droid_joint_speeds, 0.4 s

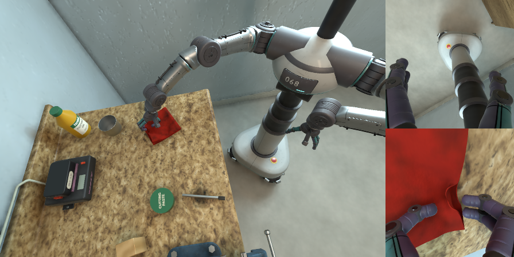R joints 111 27 9 41 -24 -41 6, 509 -388 929, 44 -18 -88, 84 -28 47, 24, tips 0 -18 84, 8 17 85, -8 17 85. L joints 121 38 60 137 101 66 0, 224 109 921, 0 0 -100, 0 -100 0, 83, tips 0 50 96, 8 -49 97, -8 -49 97. Torso joints 302. Camera 634 33 1569, -31 -37 -88, -60 79 -12

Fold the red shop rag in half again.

[0.05, 0.00, -0.02, 0.05, -0.01, -0.01, 0.01, 0.71, 0.000, 0.000, 0.000, 0.000, 0.000, 0.000, 0.000, 0.000, 0.000, 0.00, 0.00, 0.00, 0.00, 0.00, 0.00, 0.00, 0.00, 0.000, 0.000, 0.000, 0.000, 0.000, 0.000, 0.000, 0.000, 0.000, 0.000]
